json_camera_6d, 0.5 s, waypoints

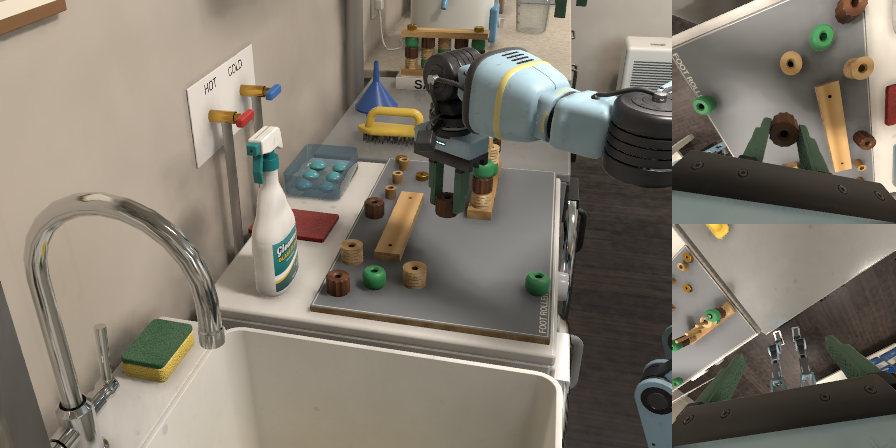R 483 -448 1480, 3 88 48, 60 -40 69, 110. L 179 -38 1159, 2 88 48, -68 -34 65, 36. Base. Camera 1509, -3 -88 -48
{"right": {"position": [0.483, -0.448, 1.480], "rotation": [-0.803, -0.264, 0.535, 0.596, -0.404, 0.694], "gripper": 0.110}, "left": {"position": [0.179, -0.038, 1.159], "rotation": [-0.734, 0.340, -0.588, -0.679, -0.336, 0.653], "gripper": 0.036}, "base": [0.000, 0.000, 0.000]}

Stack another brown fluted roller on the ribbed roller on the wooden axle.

{"right": {"position": [0.484, -0.448, 1.480], "rotation": [-0.803, -0.264, 0.535, 0.596, -0.403, 0.695], "gripper": 0.110}, "left": {"position": [0.262, -0.167, 1.269], "rotation": [-0.735, 0.345, -0.584, -0.678, -0.336, 0.654], "gripper": 0.026}, "base": [0.000, 0.000, 0.000]}
